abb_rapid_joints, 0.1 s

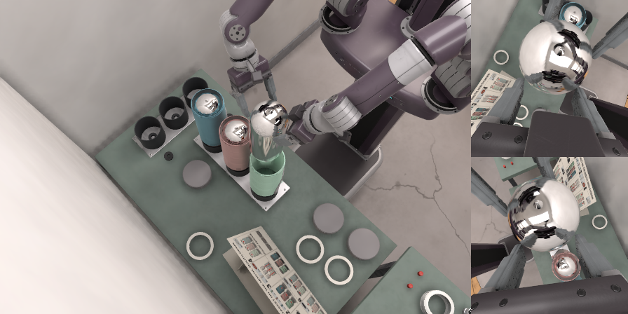R joints 8 27 -11 111 -144 -56 -107, 471 -139 655, 11 47 -87, 98 -22 1, 75. L joints -18 26 -4 105 36 43 -83, 469 -37 652, 12 -46 -88, -97 -25 -1, 75. Torso joints 906. Base. Camera 833 193 1574, -22 -27 -94, -71 70 -4
T_ROB_R: MoveAbsJ [8.1,27.0,-10.8,111.0,-144.1,-55.6,-107.0], vmax, fine, tool0;
T_ROB_R: g_MoveTo 74.8;
T_ROB_L: MoveAbsJ [-17.8,25.7,-4.1,104.9,36.2,43.1,-82.6], vmax, fine, tool0;
T_ROB_L: g_MoveTo 74.7;
Set_torso [906.2];
Set_base [0.0,0.0,0.0];

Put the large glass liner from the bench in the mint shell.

T_ROB_R: MoveAbsJ [7.8,27.4,-10.7,110.8,-142.8,-56.0,-108.0], vmax, fine, tool0;
T_ROB_R: g_MoveTo 71.6;
T_ROB_L: MoveAbsJ [-18.2,26.0,-4.1,104.5,38.0,43.3,-84.2], vmax, fine, tool0;
T_ROB_L: g_MoveTo 71.7;
Set_base [2.3,3.4,0.0];
